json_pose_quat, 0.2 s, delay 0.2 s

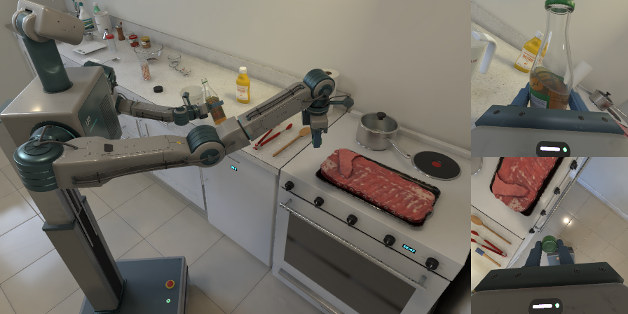R 817 -35 1228, 12 8 -99, -9 -99 -9, 30. L 489 545 1045, 79 61 -8, 56 -67 49, 65. Camera 529 -861 1854, 2 77 -64, 100 -5 -3
{"right": {"position": [0.817, -0.035, 1.228], "rotation": [0.044, -0.996, 0.048, -0.056], "gripper": 0.030}, "left": {"position": [0.489, 0.545, 1.045], "rotation": [0.047, -0.611, -0.406, -0.678], "gripper": 0.065}}

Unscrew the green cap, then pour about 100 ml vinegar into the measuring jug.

{"right": {"position": [0.817, -0.037, 1.227], "rotation": [0.045, -0.996, 0.048, -0.056], "gripper": 0.001}, "left": {"position": [0.489, 0.544, 1.046], "rotation": [0.044, -0.609, -0.409, -0.679], "gripper": 0.055}}
